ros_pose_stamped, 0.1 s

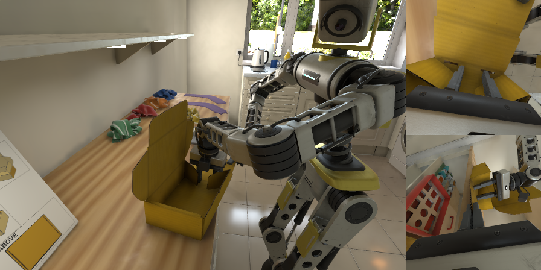R 322 -71 15, 53 84 -9, 3 9 100, 2. L 415 51 17, 1 -15 -99, -93 36 -6, 41. Base. Camera 448 740 487, -2 -92 -40, -100 1 2
right_pose: {position: {x: 0.3218, y: -0.0714, z: 0.0149}, orientation: {x: 0.197, y: 0.713, z: 0.645, w: 0.193}}
right_gripper: {position: 0.0024}
left_pose: {position: {x: 0.4153, y: 0.0511, z: 0.0174}, orientation: {x: 0.564, y: -0.822, z: 0.062, w: 0.039}}
left_gripper: {position: 0.0415}
base: {forward: 0.0000, left: 0.0000, turn_left: 0.000}

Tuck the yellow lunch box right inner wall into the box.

right_pose: {position: {x: 0.3241, y: -0.0692, z: 0.0334}, orientation: {x: 0.203, y: 0.754, z: 0.595, w: 0.191}}
right_gripper: {position: 0.0000}
left_pose: {position: {x: 0.4153, y: 0.0514, z: 0.0151}, orientation: {x: 0.564, y: -0.822, z: 0.063, w: 0.039}}
